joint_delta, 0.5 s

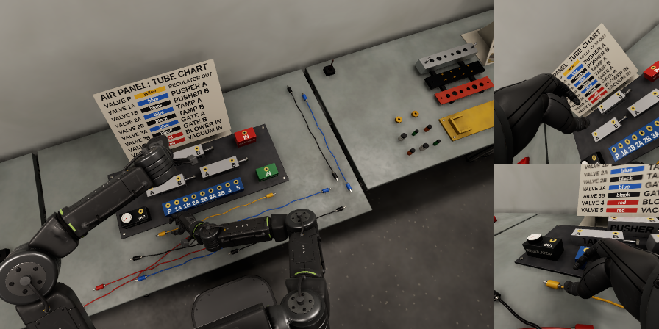R joints 44 27 -90 100 -6 -39 124, 456 76 59, 4 71 -70, 100 -2 3, 14, tips 13 21 104, 13 58 105, 5 36 62, -9 34 56, -18 33 50. L joints 122 12 -109 88 86 -70 77, 567 -26 407, 0 0 -100, -100 0 0, 15, tips 13 -20 105, 13 -58 105, 5 -37 62, -8 -33 55, -18 -32 50. Torso joints 849. Base. Camera 186 -123 1220, 33 -11 -94, -34 -94 -1

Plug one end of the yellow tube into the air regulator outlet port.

R496455494454492507499499t500500500i500500500l500500500 L500501500500500500499499t500500499i500500500m500500500r500500500l501500500 B500500500
